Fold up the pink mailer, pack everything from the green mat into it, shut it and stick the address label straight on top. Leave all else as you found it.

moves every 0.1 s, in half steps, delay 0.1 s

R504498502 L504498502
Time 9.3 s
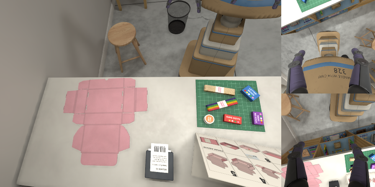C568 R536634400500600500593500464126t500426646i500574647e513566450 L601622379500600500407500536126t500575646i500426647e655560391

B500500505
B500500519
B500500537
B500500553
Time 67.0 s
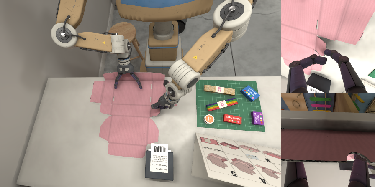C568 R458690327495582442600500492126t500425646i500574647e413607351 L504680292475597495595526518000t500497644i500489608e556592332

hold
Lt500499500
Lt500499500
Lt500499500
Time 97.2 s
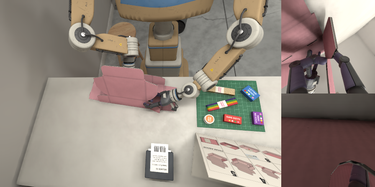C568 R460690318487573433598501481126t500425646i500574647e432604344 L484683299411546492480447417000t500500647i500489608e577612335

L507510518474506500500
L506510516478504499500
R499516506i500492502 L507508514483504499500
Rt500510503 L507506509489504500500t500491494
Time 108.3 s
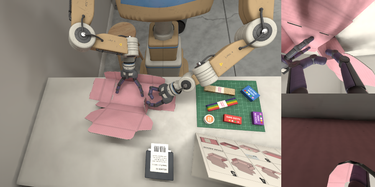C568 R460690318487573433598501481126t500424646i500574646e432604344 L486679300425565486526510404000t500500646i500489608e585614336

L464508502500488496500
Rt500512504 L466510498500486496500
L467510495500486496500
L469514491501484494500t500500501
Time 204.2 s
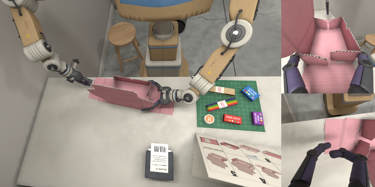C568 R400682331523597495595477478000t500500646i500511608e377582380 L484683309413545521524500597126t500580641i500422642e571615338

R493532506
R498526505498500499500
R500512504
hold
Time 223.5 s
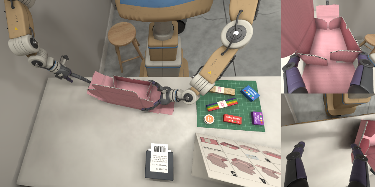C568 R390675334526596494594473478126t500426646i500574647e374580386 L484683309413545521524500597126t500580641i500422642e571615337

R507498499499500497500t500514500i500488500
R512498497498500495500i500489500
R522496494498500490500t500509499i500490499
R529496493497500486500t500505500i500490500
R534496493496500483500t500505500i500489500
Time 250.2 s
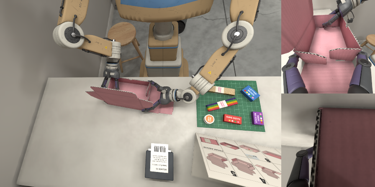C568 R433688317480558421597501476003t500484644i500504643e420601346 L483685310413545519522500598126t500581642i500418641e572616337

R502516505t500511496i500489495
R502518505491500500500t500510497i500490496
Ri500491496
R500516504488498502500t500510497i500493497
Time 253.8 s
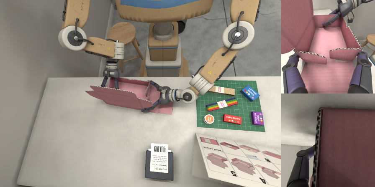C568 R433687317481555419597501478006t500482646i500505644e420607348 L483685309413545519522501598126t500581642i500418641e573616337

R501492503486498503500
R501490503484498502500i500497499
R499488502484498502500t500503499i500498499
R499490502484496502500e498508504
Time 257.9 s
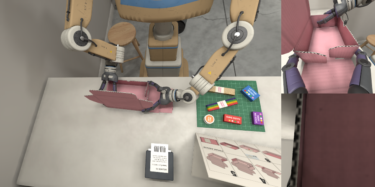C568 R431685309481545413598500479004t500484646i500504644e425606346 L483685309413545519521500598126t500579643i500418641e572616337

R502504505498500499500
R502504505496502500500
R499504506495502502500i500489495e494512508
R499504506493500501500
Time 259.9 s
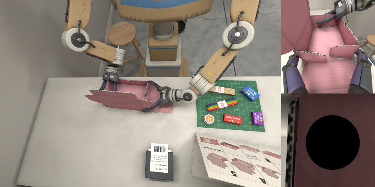C568 R431685309478539411597501477005t500484646i500506645e421611350 L483685309413545519521500598126t500581642i500418641e572616337

R500510504
R500512504486500503500t500505498
R499514506
R499514506484500502500
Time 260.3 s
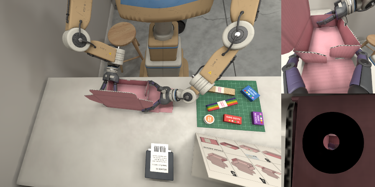C568 R431685310478538410597501477005t500484646i500506645e421611350 L483685309413545519521500598126t500582642i500418641e573616337

R499516506
R499516506481500503500
R499516506481500505500
hold
hold
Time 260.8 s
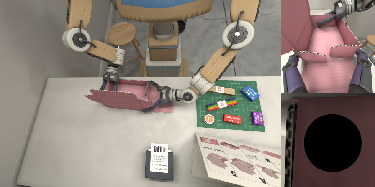C568 R431685310478539410597501477005t500484646i500505645e422611350 L483685309413545519521500598126t500582642i500418641e572616337

R499514506481500503500t500507498i500495498
R499512506t500508497i500493497
R499508508483500504500
R499506508
R500502509486498503500
R500500509488498502500
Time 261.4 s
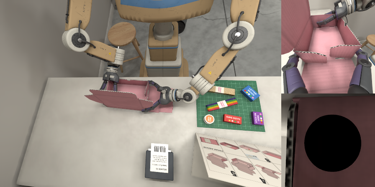C568 R431685310478539410597501477005t500484646i500505645e421611350 L483685309413545519521500598126t500582642i500418641e573616337

R500500509
R500498509490498502500
R500496509493498501500 Li500524508
hold
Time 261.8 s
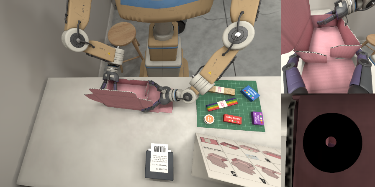C568 R431685310478538410597501476005t500484646i500505645e419612351 L483685309413545519522501598126t500582642i500419641e573616337

R500496504
hold
hold
R505498504t500510497i500491496 L509498504t500488505i500520507
R511498505496496500500 L514498504t500489505i500518507
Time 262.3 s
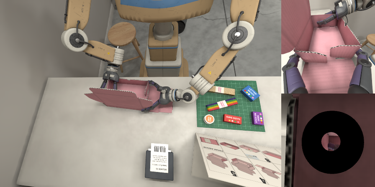C568 R431685311477538410597501476005t500484646i500505645e418612351 L483685309413545519522501598126t500582641i500419641e573616337

R519498506498494499500t500510496i500490495 L521498502t500490504i500516506
R524496506498494499500 L525498502t500490504i500515506
R525494507500494500500 L526498505502500501500t500490504i500514506
R525494507500494500500 L526498505t500491504i500513506
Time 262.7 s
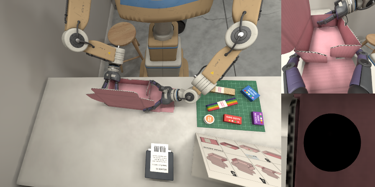C568 R434685311479539411597501477004t500484646i500505645e419613351 L486685310413545519522500598126t500583641i500419641e576616337

R527494508501494498500e513492490 L528496506500500500500i500513505
R530496506503494499500 L529496504t500490504i500513505
R528494506503494499500 L527498503500500500500i500512505
R529494504503492497500 L525498502
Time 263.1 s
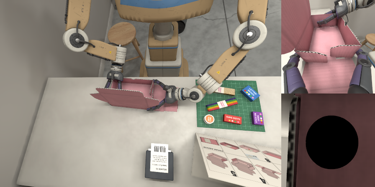C568 R438685311479541411598501478004t500484646i500505645e420613351 L491685310413545518521500598126t500583641i500419642e581615336

R529494504503492497500 L525498502
R531494505505494498500 L526498500500500500500
R529494508 L523498501
R527494508505494498500 L523498503
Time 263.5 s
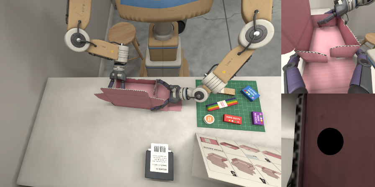C568 R444685311482544412598501481004t500483646i500504645e421612350 L496685310413545518520500598126t500582642i500419642e586615336

R523496508 L518498504500500500500
R519496506 L514498504i500510504
R514494504 L507498503
R507494503
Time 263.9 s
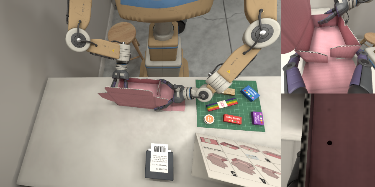C568 R448685311484546413598501482004t500483646i500504645e422613350 L500685310413546518520500598126t500582641i500420642e590614336

hold
hold
Rt500515494i500486493 L504494502t500495502i500505502
Rt500516493i500485492 L513490501t500499500i500500501
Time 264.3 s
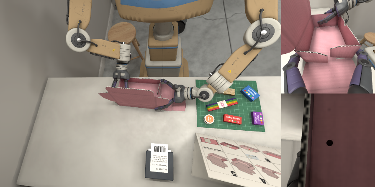C568 R448685311484546413598501483004t500483646i500504645e422613350 L500685310413546518520500598126t500582641i500420642e590614336

Rt500516493i500484491 L520488500t500502499i500498499
Ri500483491 L527486499t500504497i500496497
Rt500515494 L529482498t500512491i500488493
L529482498t500513490i500487492
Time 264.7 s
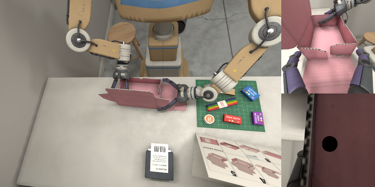C568 R448685311484546413599501483003t500485645i500505645e422613350 L504683310413546518520500598126t500585639i500416640e594613336

L530482496i500490494
L528484495i500495496
L523486497i500497498
L518488499
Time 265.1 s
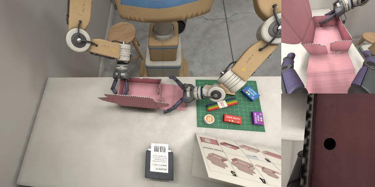C568 R449685311485546413599501483003t500485646i500505645e422613350 L510680308413546518520500598126t500597630i500404633e599610336

hold
L504496502
hold
hold
hold
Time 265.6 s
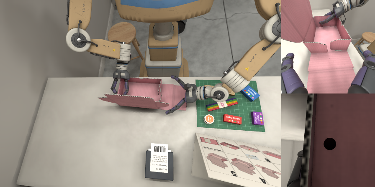C568 R449685311485546413599501483003t500485646i500505645e422613350 L512679308413545518520500598126t500597630i500403632e601609336

hold
R500496504
hold
R500496504
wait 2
L501484503t500495504i500505503
L501470503
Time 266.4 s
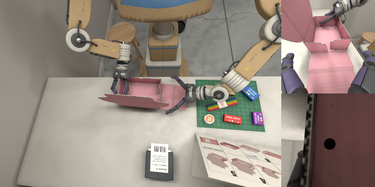C568 R448684312485546413599501483003t500485646i500505645e422613351 L512679308413545518520500598126t500597630i500403632e601609336

L494462504500498500500t500495504i500505503e510476491
L483464508500496500500t500496504i500504503
L471468511501494498500t500496503i500504502
L460472511501492498500t500495504i500507505
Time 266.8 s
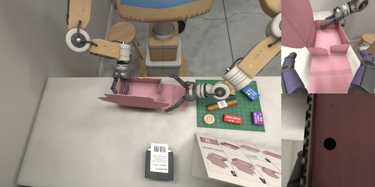C568 R448684312485546413599501483003t500485646i500505645e422613351 L511673308413546516518500598126t500591635i500409635e603605335

L452478510499490497500t500494504
L448482510499488497500
L446484509501488498500t500495503i500499499
L444486508500490500500
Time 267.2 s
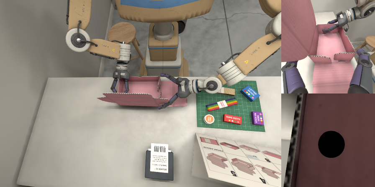C568 R448685312485546413599501483003t500485646i500505645e422613351 L502669310412547510512500599126t500585640i500414640e602604334

L444492508498492499500t500497502
L442496508498494499500t500497502i500499499e457506494
L440500507500494500500
R501496503 L438502508500494500500t500497502
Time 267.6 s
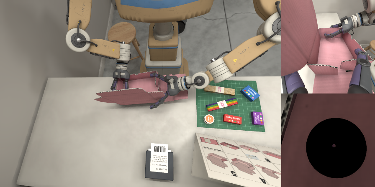C568 R448684312485546413599501483003t500484646i500504644e422613350 L490668311412548505505500600126t500581642i500412637e596606333

L440504509500494500500t500502499
Rt500517492i500486493 L437502510498496499500t500497501i500509505
L436502511496496498500t500491503i500517508
Ri500489494 L432504521496498498500t500496501i500510505
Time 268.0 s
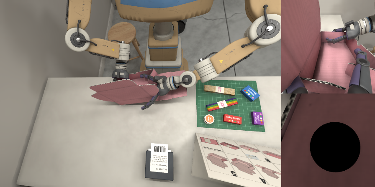C568 R447684312485547413599500483004t500482647i500502643e422612350 L479668310412547501500499600126t500580643i500411636e587609333

R512496497497500501500i500488493 L426506529500500500500i500506504
Rt500522492 L419512537502502501500
R499498502500500500500 L499498502500500500500t500501500
R500496500 L508498506500502500500t500501500
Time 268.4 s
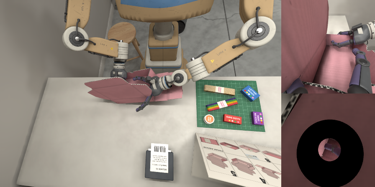C568 R445685314486551415599500484004t500474648i500495640e421609349 L471667308412547494493501600126t500576644i500409635e580610334

R504498495
Rt500520493i500487493 Lt500499501i500505503
Rt500520492i500489494 Li500504502
hold
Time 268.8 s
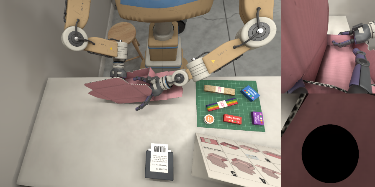C568 R445685314486551415599499484004t500479648i500499641e421609349 L473667308412547494494501600126t500577644i500417641e582611334

Ri500488493
hold
hold
hold
hold
hold
hold
Ri500487493
hold
hold
hold
hold
hold
hold
hold
hold
hold
hold
hold
hold
hold
hold
hold
hold
Rt500519493i500486492
hold
hold
hold
hold
hold
hold
hold
hold
hold
Ri500485491
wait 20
Ri500484490
L499502506502502501500t500502499i500501501
L504506506504500502500t500507496i500497499
L507508505505500504500t500511494i500495498
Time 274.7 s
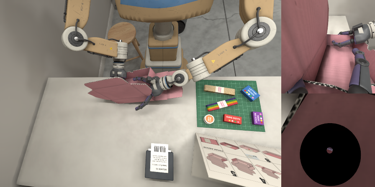C568 R445685314486551415599500484004t500478648i500499641e421609349 L473667308412546494494501600126t500576645i500419641e582611334

L508506506504500506500t500509495i500495498
L509506504504500506500i500497498
L512506503506500507500i500498499
L513506501506500507500t500501499
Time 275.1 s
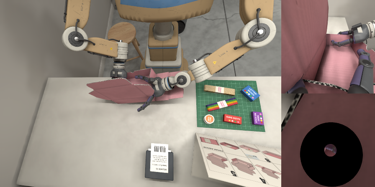C568 R445685314486551415599500483004t500479648i500499641e421610349 L474669308410544495493497600126t500587639i500413639e584613335

R499496502500500500500 L513504501504500506500
L513506501504500506500
R501498503 L512504503504500506500i500501500
L512504503504500506500
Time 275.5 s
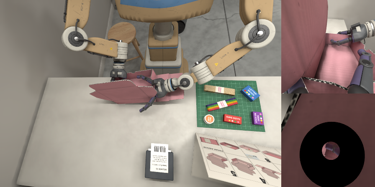C568 R445685314486551415599500483003t500480647i500499641e421609349 L477670308408540497494493600126t500588638i500412638e585616337

Rt500517494i500485490 L512504503507500505500i500501500
L513506501507500505500
L513506501504498506500
L513504501504498506500
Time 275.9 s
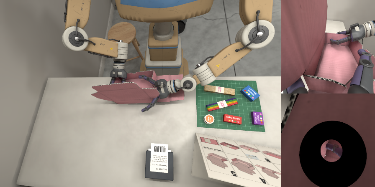C568 R445685314486551415599500483003t500480647i500500641e421609349 L479672308407536499494489599126t500588638i500413638e587618338

L513504501506500507500
L511502500506500507500
L510504502504500506500
L513502501505500504500
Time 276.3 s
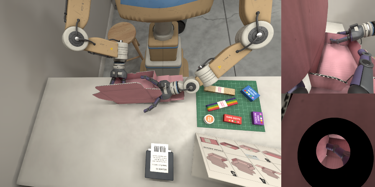C568 R445685314486551415599500483003t500481647i500500641e421609349 L481673308405532499494485599126t500588638i500413638e588620340

Rt500515495i500483490 L513502501505500504500
L511502500506500507500
L509502500506500507500
L510502502506500507500
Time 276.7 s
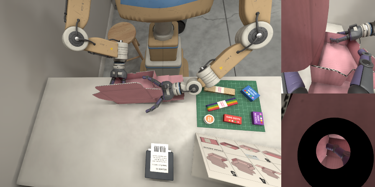C568 R445685314486551415599500483003t500481647i500500641e421609349 L484674308404528500494481598126t500588638i500413638e588622341

L510502502505500504500
L510504502507500505500
L510504502506500507500
L510504502504500506500
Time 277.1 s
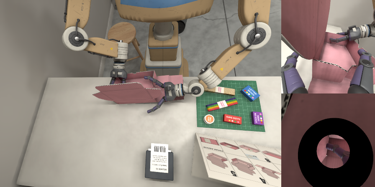C568 R445685314486551415599500483003t500481647i500500641e421609349 L485675307403525501495477597126t500588638i500413638e588623342

L508502501503500503500
hold
hold
Rt500514495i500482489
